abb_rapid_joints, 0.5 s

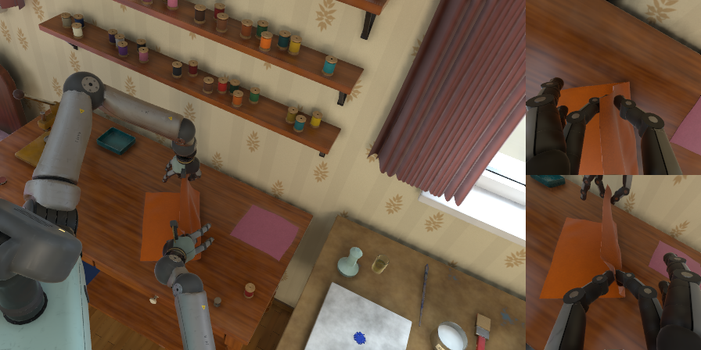R joints 53 -2 -79 101 -35 -49 145, 407 329 903, 34 75 -56, 94 -21 28, 0, tips 0 -6 145, 23 78 145, 0 6 149, -23 78 145. L joints -31 119 5 101 -56 2 -87, 473 588 889, 12 25 -96, 92 -40 1, 0, tips 0 9 146, 23 -78 145, 0 -9 148, -23 -78 145. Torso joints 678. Camera 225 -409 2016, 33 61 -72, 93 -33 15
T_ROB_R: MoveAbsJ [52.7,-1.7,-78.8,101.5,-34.8,-49.1,145.2], vmax, fine, tool0;
T_ROB_R: g_MoveTo 0.0;
T_ROB_R: Set_thumb [0.0,-6.2,144.9];
T_ROB_R: Set_index [23.0,78.2,145.1];
T_ROB_R: Set_middle [0.0,5.7,148.7];
T_ROB_R: Set_ring [-23.0,77.5,144.7];
T_ROB_L: MoveAbsJ [-30.7,119.4,4.7,101.4,-56.5,2.4,-86.9], vmax, fine, tool0;
T_ROB_L: g_MoveTo 0.3;
T_ROB_L: Set_thumb [0.0,9.0,146.5];
T_ROB_L: Set_index [23.0,-77.8,145.3];
T_ROB_L: Set_middle [0.0,-9.0,148.1];
T_ROB_L: Set_ring [-23.0,-77.7,145.0];
Set_torso [677.7];

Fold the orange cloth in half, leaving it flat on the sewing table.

T_ROB_R: MoveAbsJ [49.6,-4.2,-85.2,102.1,-30.8,-52.5,143.8], vmax, fine, tool0;
T_ROB_R: Set_thumb [0.0,5.6,139.6];
T_ROB_R: Set_index [23.0,78.4,145.1];
T_ROB_R: Set_middle [0.0,-15.6,137.6];
T_ROB_R: Set_ring [-23.0,77.6,144.7];
T_ROB_L: MoveAbsJ [-19.1,109.9,-6.1,105.7,-58.5,-4.2,-92.3], vmax, fine, tool0;
T_ROB_L: g_MoveTo 0.0;
T_ROB_L: Set_thumb [0.0,-6.0,139.6];
T_ROB_L: Set_index [23.0,-78.0,144.5];
T_ROB_L: Set_middle [0.0,12.9,137.3];
T_ROB_L: Set_ring [-23.0,-78.0,144.4];
